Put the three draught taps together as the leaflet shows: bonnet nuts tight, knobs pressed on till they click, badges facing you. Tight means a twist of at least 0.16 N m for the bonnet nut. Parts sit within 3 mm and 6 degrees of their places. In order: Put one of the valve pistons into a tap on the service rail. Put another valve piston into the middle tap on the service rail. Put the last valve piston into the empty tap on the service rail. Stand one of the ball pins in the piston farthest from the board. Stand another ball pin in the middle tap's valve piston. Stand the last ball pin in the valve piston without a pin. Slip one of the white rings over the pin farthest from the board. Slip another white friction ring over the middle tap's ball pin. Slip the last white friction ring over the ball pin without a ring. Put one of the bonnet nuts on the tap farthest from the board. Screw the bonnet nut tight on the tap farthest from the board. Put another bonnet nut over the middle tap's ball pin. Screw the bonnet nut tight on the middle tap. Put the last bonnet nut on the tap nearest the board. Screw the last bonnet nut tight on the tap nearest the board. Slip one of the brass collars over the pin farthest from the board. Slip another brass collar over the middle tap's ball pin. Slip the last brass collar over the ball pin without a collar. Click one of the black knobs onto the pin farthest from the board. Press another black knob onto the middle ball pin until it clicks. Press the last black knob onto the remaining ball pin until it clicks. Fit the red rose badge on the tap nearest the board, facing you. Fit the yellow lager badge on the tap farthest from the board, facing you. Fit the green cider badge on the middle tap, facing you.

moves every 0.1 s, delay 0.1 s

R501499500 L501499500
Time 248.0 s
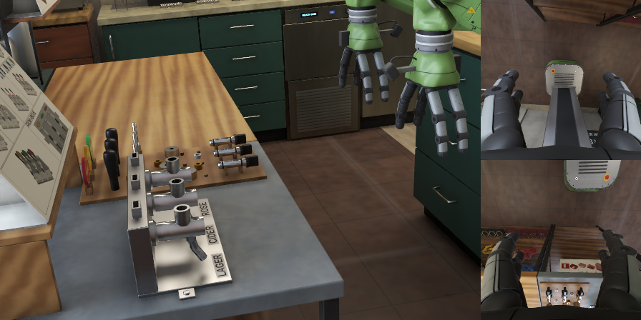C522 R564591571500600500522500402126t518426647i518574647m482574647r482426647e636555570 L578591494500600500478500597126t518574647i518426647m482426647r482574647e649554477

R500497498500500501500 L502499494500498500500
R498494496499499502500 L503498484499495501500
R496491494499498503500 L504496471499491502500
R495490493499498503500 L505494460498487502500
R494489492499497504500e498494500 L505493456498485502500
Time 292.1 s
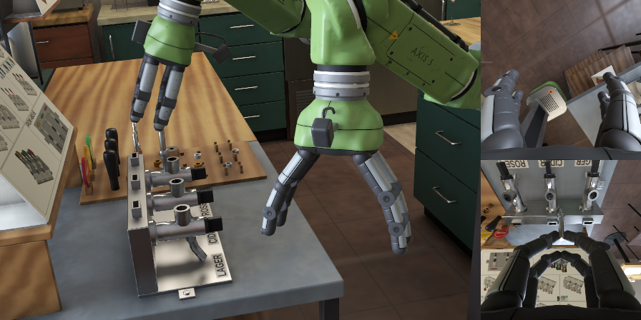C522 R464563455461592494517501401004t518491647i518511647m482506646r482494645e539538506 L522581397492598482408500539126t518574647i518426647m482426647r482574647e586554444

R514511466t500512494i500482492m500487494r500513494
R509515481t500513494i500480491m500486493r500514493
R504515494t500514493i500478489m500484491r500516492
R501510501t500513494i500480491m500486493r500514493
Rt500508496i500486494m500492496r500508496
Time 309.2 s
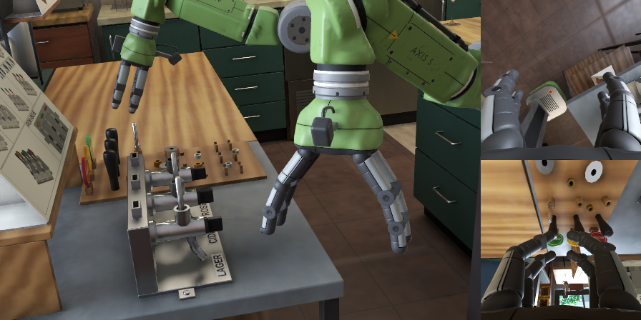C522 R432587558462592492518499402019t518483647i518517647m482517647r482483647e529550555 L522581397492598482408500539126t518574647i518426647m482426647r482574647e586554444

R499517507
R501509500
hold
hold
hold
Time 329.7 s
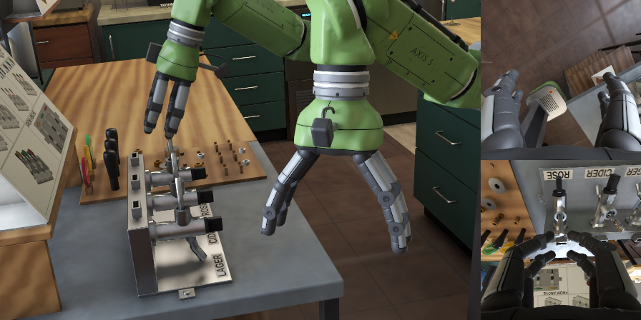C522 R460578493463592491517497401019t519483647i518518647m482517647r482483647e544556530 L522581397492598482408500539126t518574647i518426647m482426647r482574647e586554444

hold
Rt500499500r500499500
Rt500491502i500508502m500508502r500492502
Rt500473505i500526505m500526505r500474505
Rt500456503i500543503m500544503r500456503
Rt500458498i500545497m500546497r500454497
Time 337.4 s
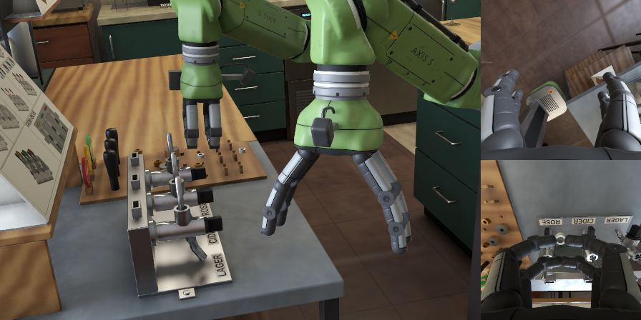C522 R476585482491600499516501401010t519487630i518513630m482506629r482494630e541549521 L522581397492598482408500539126t518574647i518426647m482426647r482574647e586554444

R489478454
R489478454
R489478454
R489479455
R490487459
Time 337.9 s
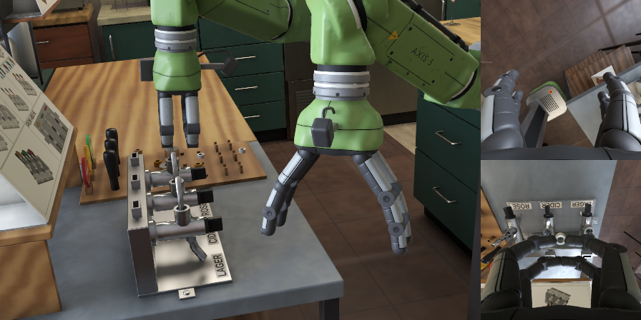C522 R471574455491600500517501401010t519488630i518513630m482506629r482494630e531532503 L522581397492598482408500539126t518574647i518426647m482426647r482574647e586554444

R492498466
R495508480
R498513494
R500510501
R500503503
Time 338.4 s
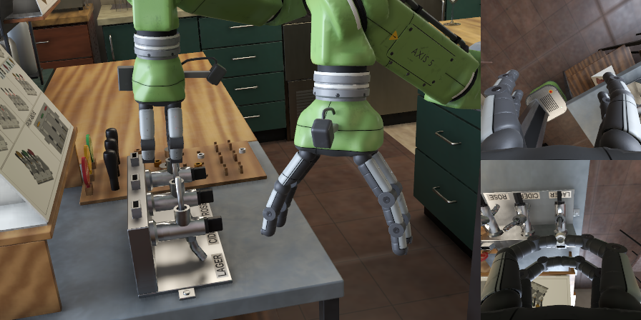C522 R468576442491600499517501401010t519488630i518513630m482506629r482494630e528525497 L522581397492598482408500539126t518574647i518426647m482426647r482574647e586554444

hold
hold
R501508502
R501515502
R501515503
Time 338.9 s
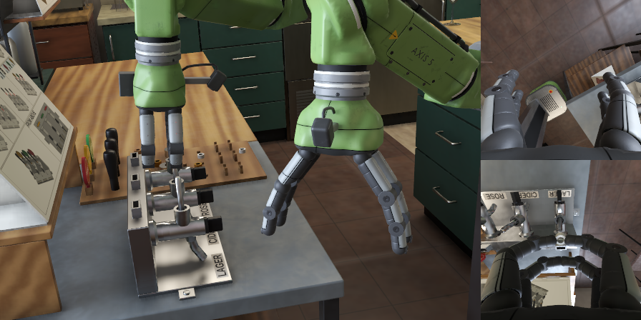C522 R467578443490600499517500401010t519488630i518513630m482506629r482494630e529527497 L522581397492598482408500539126t518574647i518426647m482426647r482574647e586554444

R501511502
R501512502
R502514502
R501519501
R501523501
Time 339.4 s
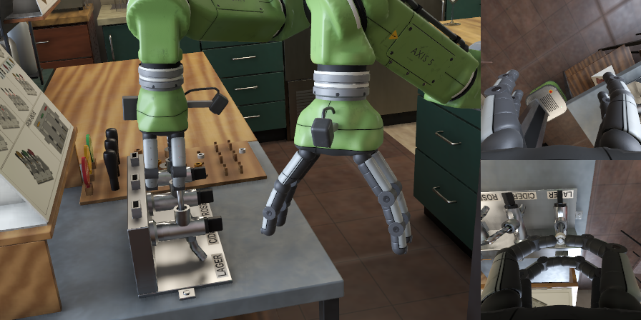C522 R467587443490600499517500401010t519488630i518513630m482506629r482494630e529529498 L522581397492598482408500539126t518574647i518426647m482426647r482574647e586554444

R501520501
R501513501t500505497i500493496m500493496r500507496
R501505502t500502499i500497499m500497499r500503499
Rt500499500i500501500m500501500r500499500
Rt500498500i500501500
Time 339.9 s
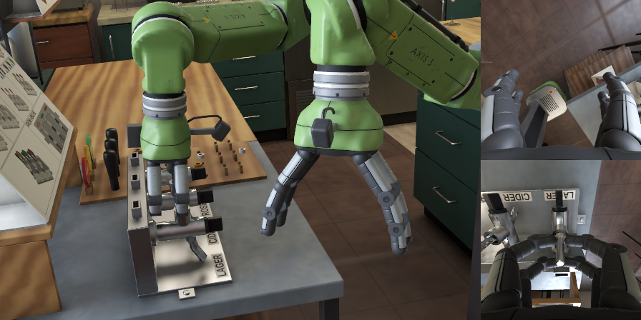C522 R467595443490600499517500401011t519487630i518514630m482506630r482494630e529530498 L522581397492598482408500539126t518574647i518426647m482426647r482574647e586554444

Rt500498500i500501500m500502500r500498500
Rt500498500i500502500m500502500r500498500
hold
hold
hold
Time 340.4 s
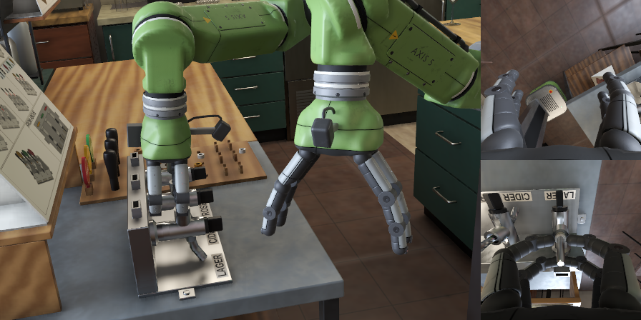C522 R467595443490600498517500401016t519484630i518516630m482509630r482491630e529530498 L522581397492598482408500539126t518574647i518426647m482426647r482574647e586554444

R500499501
hold
R501499501
R503499500
R503499501
